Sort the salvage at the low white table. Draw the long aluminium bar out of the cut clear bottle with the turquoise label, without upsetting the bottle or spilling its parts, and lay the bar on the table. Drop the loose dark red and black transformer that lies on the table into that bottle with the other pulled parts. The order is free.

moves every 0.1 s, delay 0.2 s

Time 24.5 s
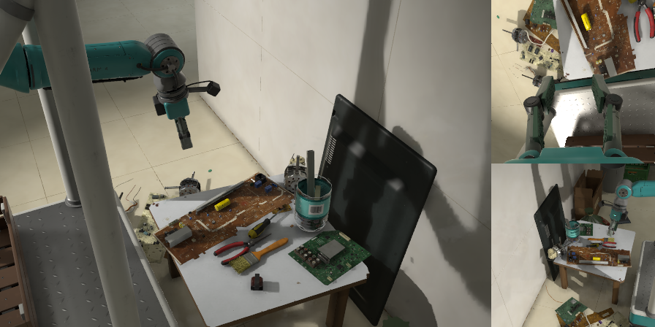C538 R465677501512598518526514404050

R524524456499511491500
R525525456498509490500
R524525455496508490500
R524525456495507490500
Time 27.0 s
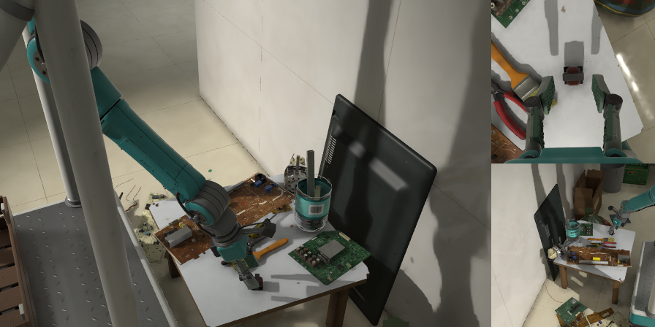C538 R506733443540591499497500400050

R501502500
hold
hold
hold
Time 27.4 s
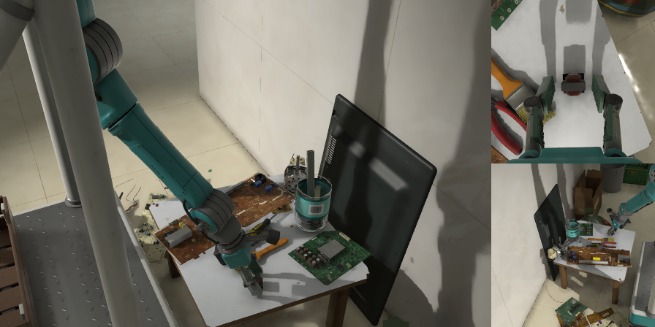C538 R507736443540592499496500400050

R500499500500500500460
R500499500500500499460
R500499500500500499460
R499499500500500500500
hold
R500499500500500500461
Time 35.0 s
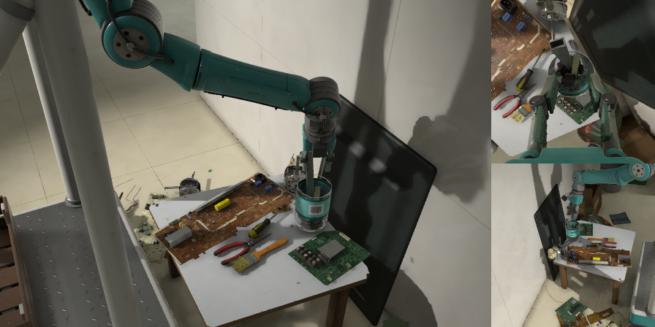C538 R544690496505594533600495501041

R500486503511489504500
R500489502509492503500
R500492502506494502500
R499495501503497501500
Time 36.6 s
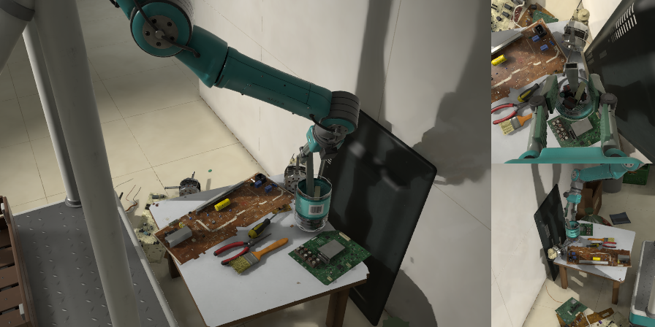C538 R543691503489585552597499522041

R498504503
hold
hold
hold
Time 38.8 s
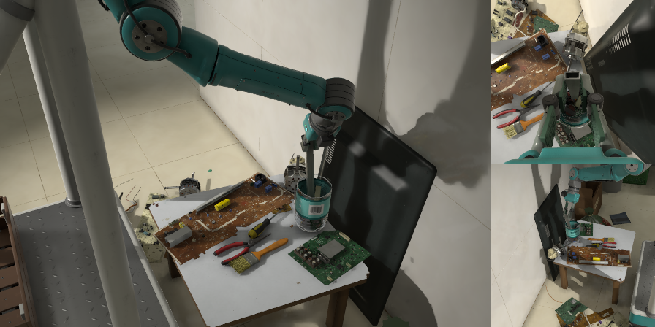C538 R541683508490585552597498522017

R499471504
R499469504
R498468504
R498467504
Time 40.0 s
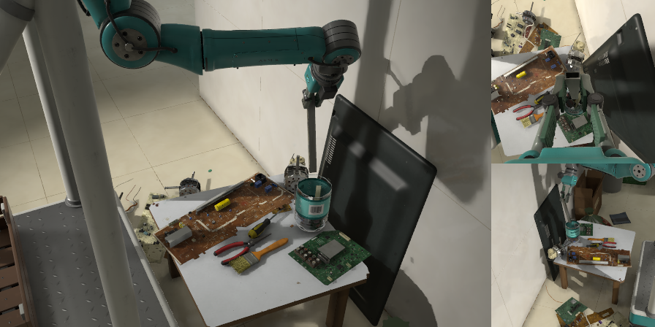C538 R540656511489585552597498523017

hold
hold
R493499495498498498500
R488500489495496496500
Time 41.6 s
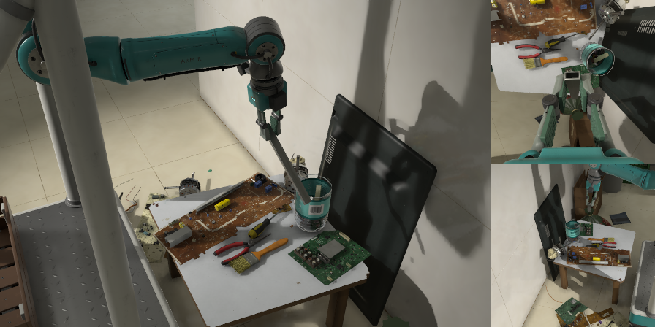C538 R512663485513599511580483558017

R473519476488491490500
R473523476488491490500
R473527476488491489500
R473532476488491489500
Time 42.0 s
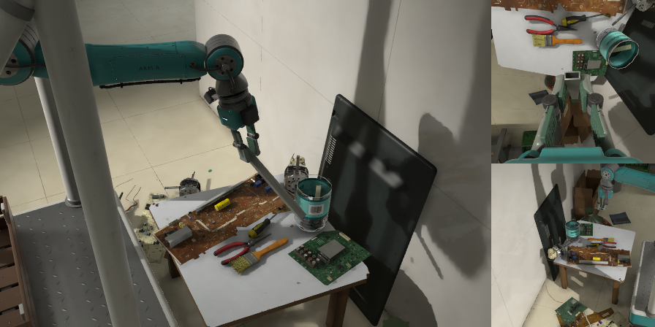C538 R500672475527596495568485572017

R473536478488491490500
R475539479489492490500
R476542479490493491500
R477543480490493491500
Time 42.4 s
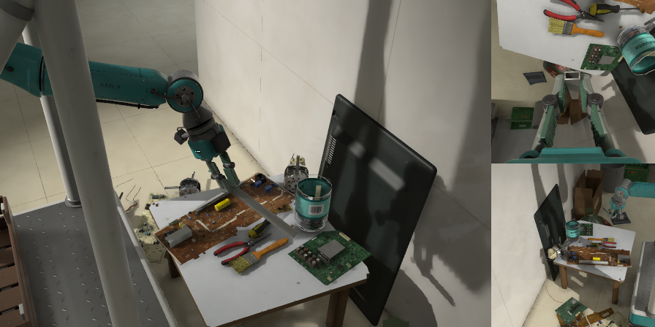C538 R489687465542589484555489583017

R478543481490493491500
R479543482491493492500
R482540485492494494500
R486537489494496495500
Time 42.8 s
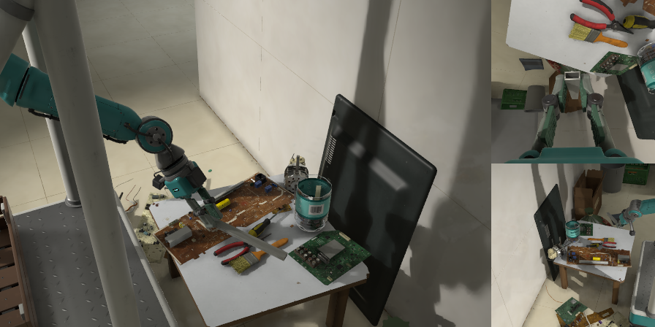C538 R480706457555580477545495589017

R490534492496498497500
R493531495498498498500
R495530496498498499500
R496530498
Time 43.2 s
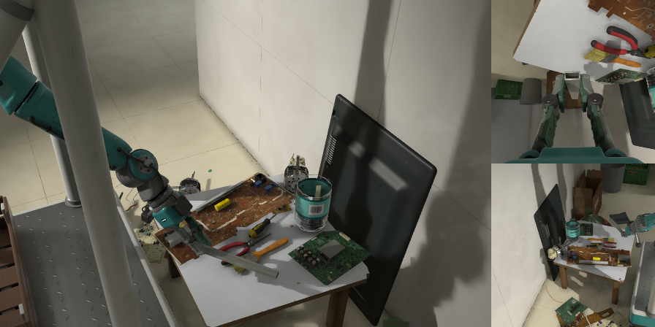C538 R475722453561575474540499592017

R499527499
R499521499500500499500
R499516499
R499512500
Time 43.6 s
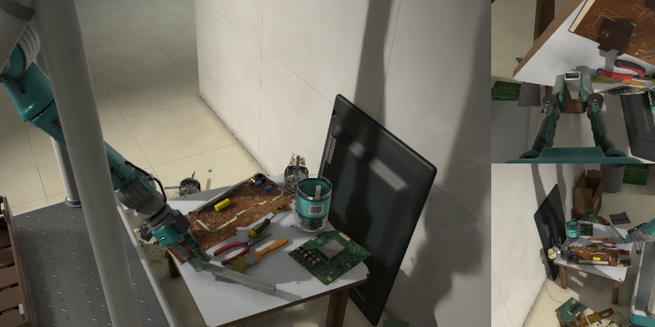C538 R474733452562574474539500592017

R501507500
R500503499
hold
hold
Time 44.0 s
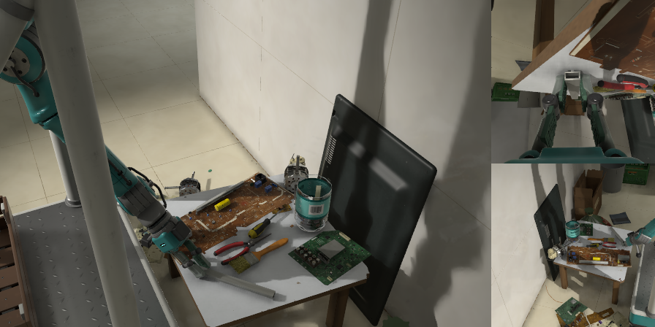C538 R474737452562574474539500592017

R500502500500500501528
hold
hold
hold
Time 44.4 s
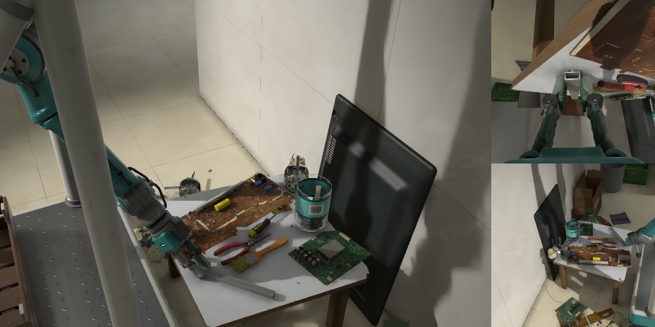C538 R474737452561574474539500592017

hold
R500502500
hold
hold
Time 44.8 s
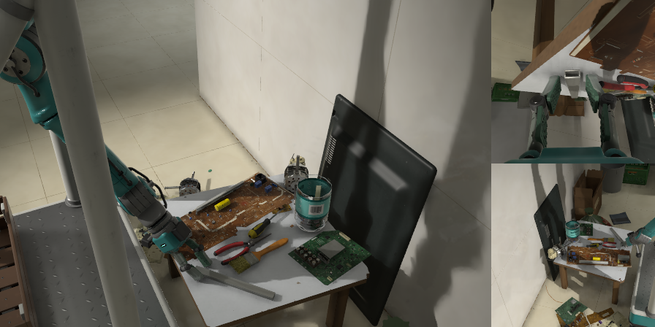C538 R474737452562574474539500592043

hold
R499497500
R498492500
R497482501
R495472502
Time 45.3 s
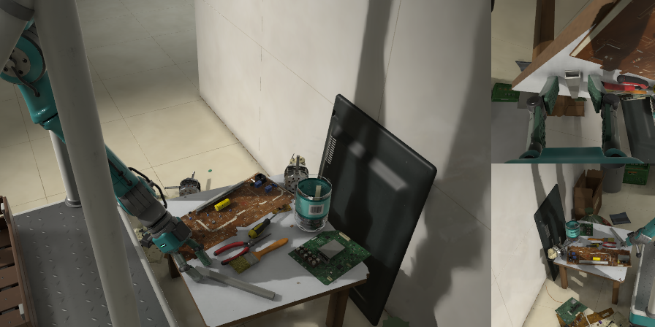C538 R474736452561575474539500592045

R495465502
R497460502
R498458501
R499459500
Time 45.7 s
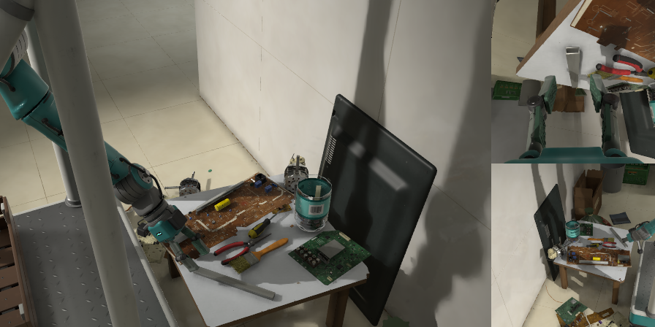C538 R472724453561575474539500592045

R500464500
R501474499
R500484499
hold
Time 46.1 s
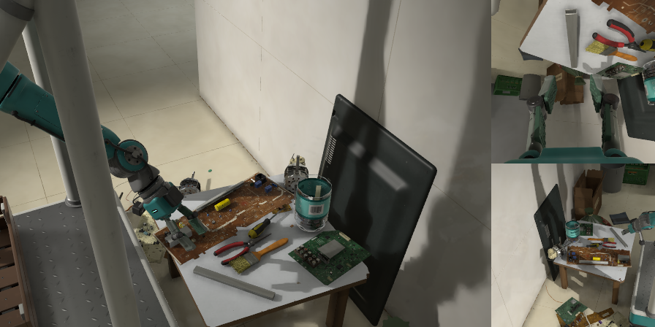C538 R472710454561575474539500592045

hold
hold
hold
hold
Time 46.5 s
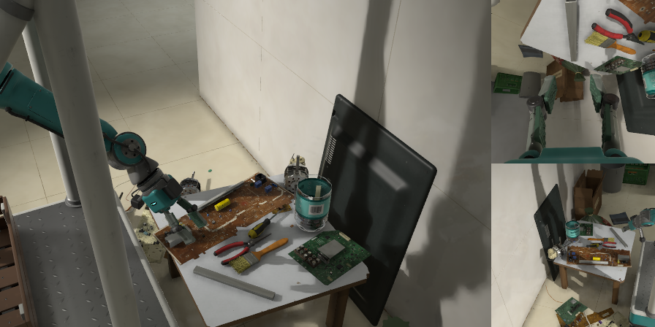C538 R472706453561575474539500592045

hold
R500499500
hold
hold
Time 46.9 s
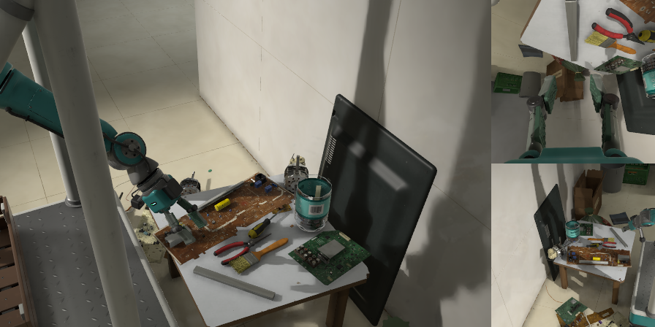C538 R472706453561575474539500592045

hold
hold
hold
hold
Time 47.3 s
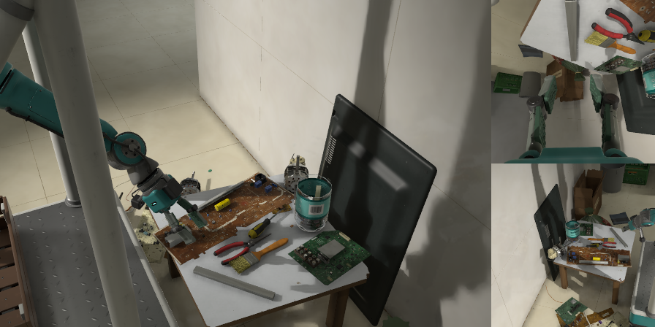C538 R472706453561575474539500592045

done
